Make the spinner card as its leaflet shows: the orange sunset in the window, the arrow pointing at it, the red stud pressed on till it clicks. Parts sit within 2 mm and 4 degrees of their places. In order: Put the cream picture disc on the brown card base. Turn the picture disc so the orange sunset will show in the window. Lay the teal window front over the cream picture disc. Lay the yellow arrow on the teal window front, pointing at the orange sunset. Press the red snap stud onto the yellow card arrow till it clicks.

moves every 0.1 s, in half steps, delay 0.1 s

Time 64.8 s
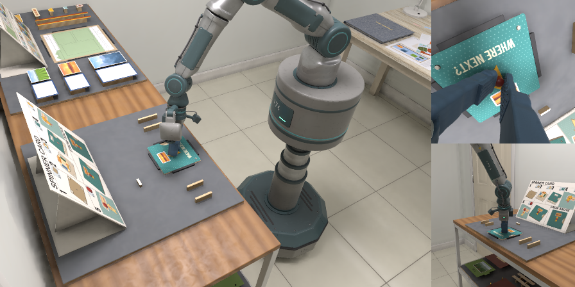C543 R475728477494594467486466407011e530589520

hold
R502498502500500500514
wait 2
R504504504
hold
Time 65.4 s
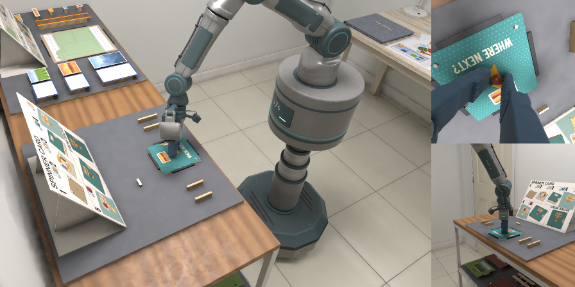C543 R475727476494594467486466407022e530589520

hold
R504502504
R504494504
R506474506500498500517
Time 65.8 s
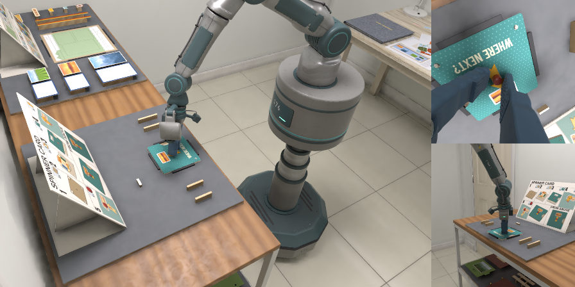C543 R475727477495594467486466407024e530589520

R510446505
R517424511500500500500
R521414514
R521422514
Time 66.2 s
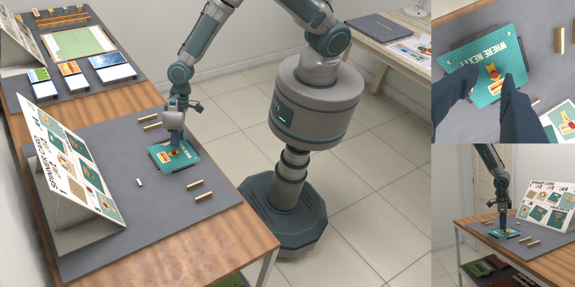C543 R477715478495594467487466407040e535581523

R517442513
R511466507
R504484502
hold
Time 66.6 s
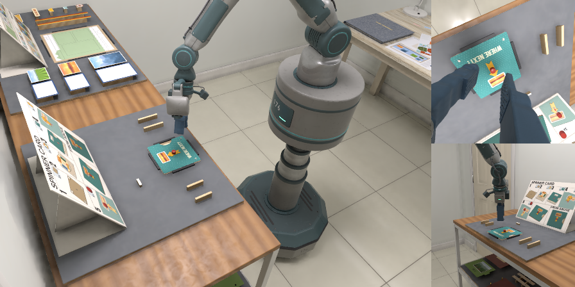C543 R480704480495594467487466407040e542572526

hold
R502498502
hold
hold
